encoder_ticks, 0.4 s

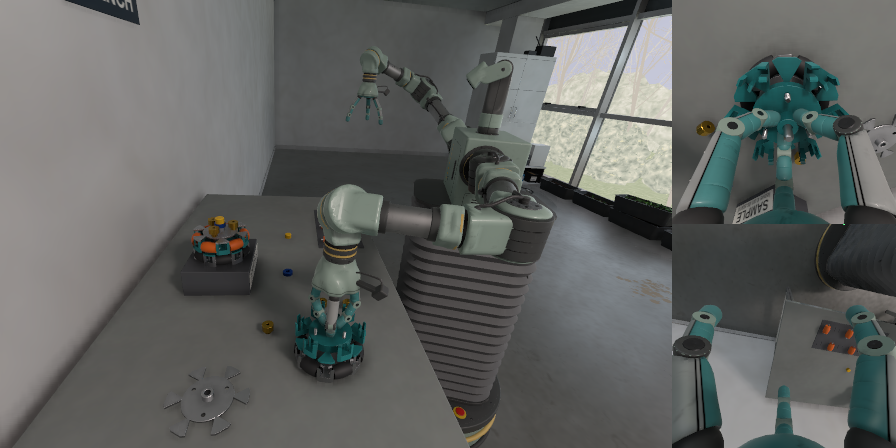R joints 139 51 -112 84 -117 142 67, 450 -370 365, 0 0 -100, 0 100 0, 142, tips 0 -82 147, 71 41 147, -71 41 147. L joints 80 89 -79 89 -127 109 62, 366 619 77, 2 3 -100, -11 99 3, 17, tips 0 20 145, 12 -6 145, -14 -7 145. Torso joints 339. Base. Camera 286 1110 513, 16 -90 -41, -98 -20 7
3630,2629,769,3006,711,3659,2807,142,0,-82,147,71,41,147,-71,41,147,2953,3056,1151,3057,605,3283,2752,17,0,20,145,12,-6,145,-14,-7,145,339,0,0,2048

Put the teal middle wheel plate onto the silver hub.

3630,2630,769,3006,711,3659,2807,142,0,-82,147,71,41,147,-71,41,147,2938,3055,1143,3056,620,3251,2767,2,0,8,139,-2,1,137,4,3,135,339,0,0,2048
